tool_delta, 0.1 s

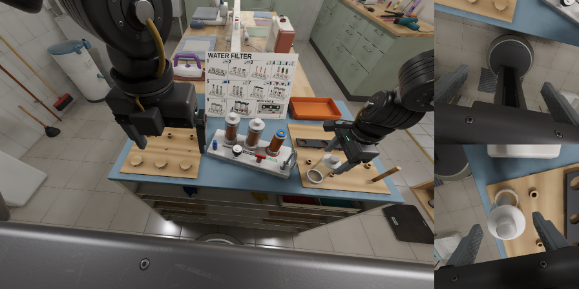R 378 436 263, 0 100 0, 8 0 100, 75. L -88 243 182, 0 100 0, 100 0 -8, 110. Camera 1463, 0 80 60, 100 0 0

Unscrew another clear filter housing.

R501501465500500503500 L500500500
